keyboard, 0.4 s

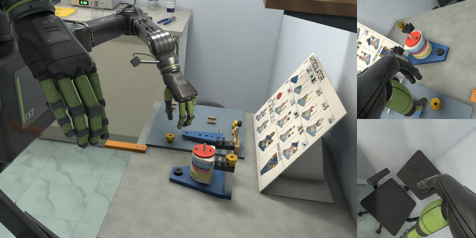R -128 265 458, 0 100 0, 73 0 -68, 96, tips 15 -12 123, 21 106 124, 4 106 125, -13 107 122, -28 104 102. L 31 543 949, 1 100 -1, -64 1 77, 37, tips 15 -21 125, 24 -72 126, 6 -73 125, -10 -40 66, -22 -39 59. Base. Camera 645, 3 49 87, 100 -7 0

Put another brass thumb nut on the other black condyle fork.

L> a12 f41 w18 q2 x1
